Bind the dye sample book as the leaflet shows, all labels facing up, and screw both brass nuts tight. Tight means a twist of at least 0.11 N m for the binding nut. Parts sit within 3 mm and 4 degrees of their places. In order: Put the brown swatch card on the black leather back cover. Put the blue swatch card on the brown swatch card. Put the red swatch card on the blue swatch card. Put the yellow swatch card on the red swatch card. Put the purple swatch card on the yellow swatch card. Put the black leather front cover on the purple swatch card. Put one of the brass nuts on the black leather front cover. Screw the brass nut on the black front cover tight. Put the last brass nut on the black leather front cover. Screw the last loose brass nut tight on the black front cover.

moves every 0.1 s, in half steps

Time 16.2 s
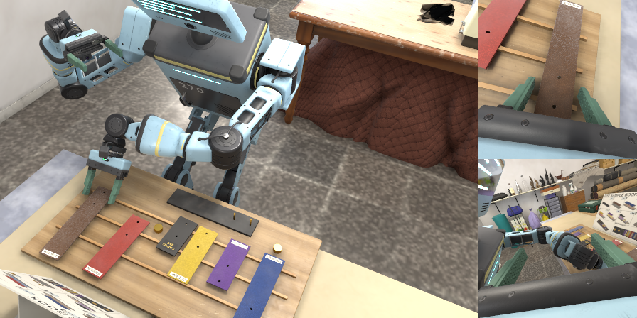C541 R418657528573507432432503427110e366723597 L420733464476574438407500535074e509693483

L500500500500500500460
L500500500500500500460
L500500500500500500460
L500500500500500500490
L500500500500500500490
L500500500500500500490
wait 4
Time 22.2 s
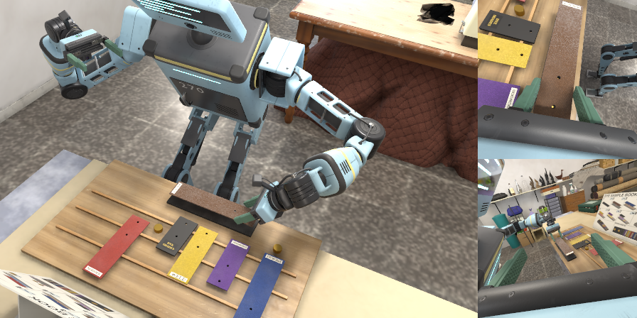C541 R418657528573507432432503427110e366723597 L522725451439575527541500591057e608685493

L498506498
L498508500
L500508500
L500510500
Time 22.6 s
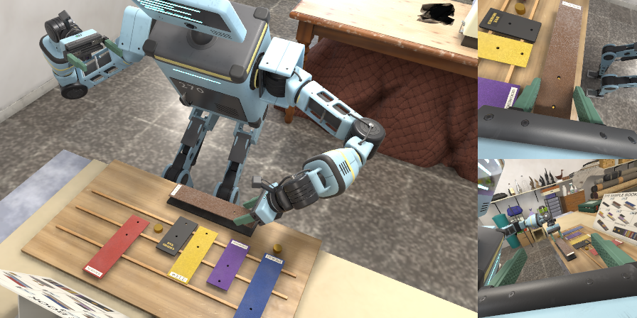C541 R418657528573507432432503427110e366723597 L522726451439575527540500592057e608685493

L500516500
L500518500
L500518500
L500524500
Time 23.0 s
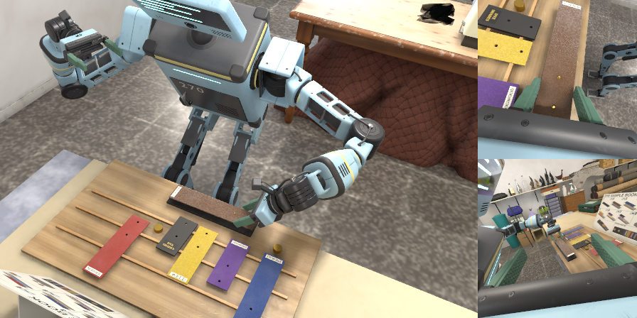C541 R418657528573507432432503427110e366723597 L522730451439575527540500592057e608686493

L498520498
L500512500
L500506500
hold
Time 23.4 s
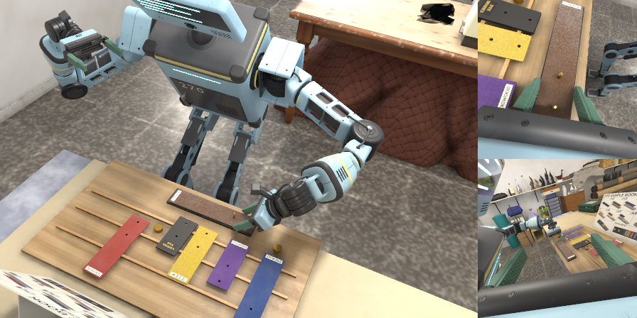C541 R418657528573507432432503427110e366723597 L522733451439575527540500592057e608687493

hold
L500500500
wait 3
L500500500500500500519
hold
hold
